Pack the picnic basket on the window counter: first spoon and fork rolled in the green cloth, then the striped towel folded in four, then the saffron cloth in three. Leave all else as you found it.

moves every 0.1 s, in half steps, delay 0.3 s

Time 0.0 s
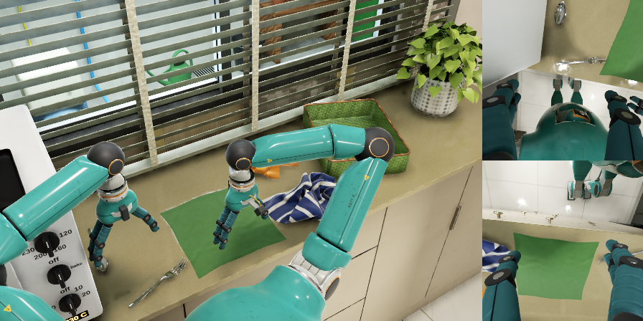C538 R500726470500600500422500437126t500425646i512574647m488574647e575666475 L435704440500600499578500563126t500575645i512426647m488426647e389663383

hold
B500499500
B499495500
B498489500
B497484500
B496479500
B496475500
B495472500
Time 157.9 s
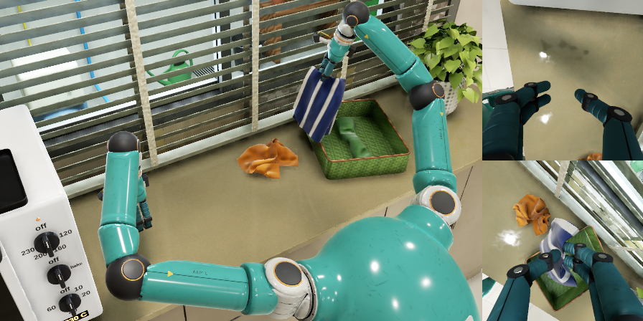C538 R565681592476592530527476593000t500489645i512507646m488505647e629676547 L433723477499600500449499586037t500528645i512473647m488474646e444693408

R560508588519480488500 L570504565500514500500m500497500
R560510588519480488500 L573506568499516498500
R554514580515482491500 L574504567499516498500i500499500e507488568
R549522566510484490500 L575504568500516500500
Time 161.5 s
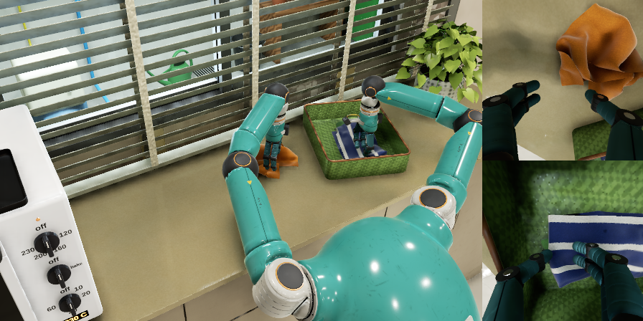C538 R600745582500600500485500599030t500476645i512523646m488523646e664699544 L526742563499600500530500595069t500544645i512457647m488457647e499696494

R499428496504500502500
R499454496
R499480498
R500494500
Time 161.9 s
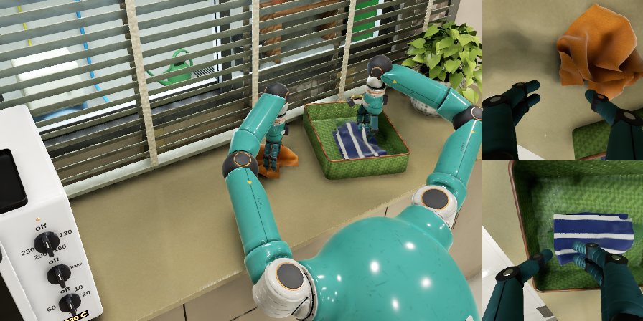C538 R601726581498600504485496599030t500476645i512523646m488523646e663695543 L526742563499600500530500595069t500544645i512457647m488457647e499696494

hold
hold
R494502502500508500500
R488504504500518500500
R482506506500530500500e485492507
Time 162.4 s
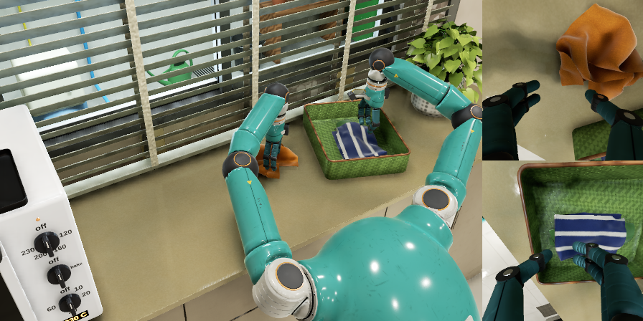C538 R601722581498600504485495599030t500476645i512523646m488523646e662694544 L526742563499600500530500595069t500544645i512457647m488457647e499696494

R475506507500540500500
R471506508498548501500
R469510509498552501500
R467510510500552500500
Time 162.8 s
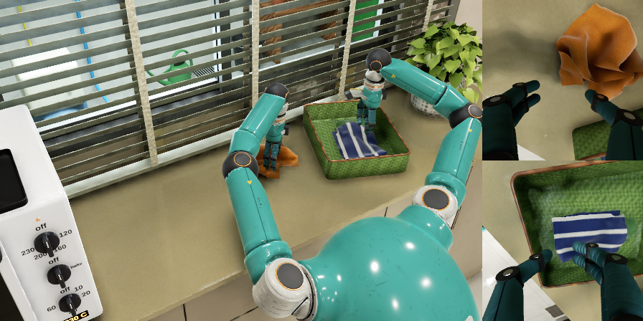C538 R598723581499600504498496600030t500476645i512523646m488523646e660693544 L526742563499600500530500595069t500544645i512457647m488457647e499696494

R469508509500552500500
R469508509498552501500
R469508509498550501500
R469508509500550500500
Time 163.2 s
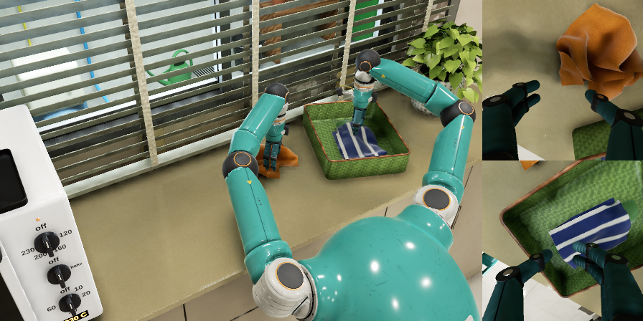C538 R591725583500600504536496593030t500476645i512523646m488523646e654693548 L526742563499600500530500595069t500544645i512457647m488457647e499696494

R469508509500552500500e469492509
R469508509500552500500
R469506509498552501500
R469508509498552501500
